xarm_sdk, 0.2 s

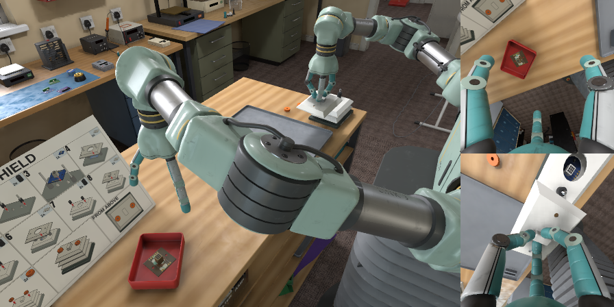R 480 -306 145, 0 1 -100, -99 13 0, 12, tips 0 -12 145, 15 7 147, -12 6 147. L 578 328 221, 0 0 -100, 0 -100 0, 142, tips 0 82 147, 71 -41 147, -71 -41 147. Base. Camera 208 636 655, 45 -64 -62, -84 -54 -5
right.set_servo_cartesian([480.4, -305.7, 144.7, -179.9, 0.4, -97.5])
right.set_gripper_position(73)
right.move_thumb(0.0, -12.4, 145.4)
right.move_index(14.6, 7.2, 146.6)
right.move_middle(-12.0, 6.2, 146.8)
left.set_servo_cartesian([578.4, 328.0, 220.9, -180.0, 0.1, 0.0])
left.set_gripper_position(850)
left.move_thumb(0.0, 82.0, 146.6)
left.move_index(71.1, -41.0, 146.5)
left.move_middle(-71.1, -41.0, 146.5)
base.move(0.0, 0.0, 0.0)

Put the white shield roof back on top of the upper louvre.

right.set_servo_cartesian([473.1, -366.9, 150.0, -180.1, -0.2, -97.0])
right.set_gripper_position(2)
right.move_thumb(0.0, -5.5, 141.8)
right.move_index(-0.7, 0.9, 138.4)
right.move_middle(3.2, 0.5, 139.2)
left.set_servo_cartesian([578.5, 327.8, 220.8, -180.0, 0.1, 0.0])
base.move(-0.1, -0.2, 0.0)
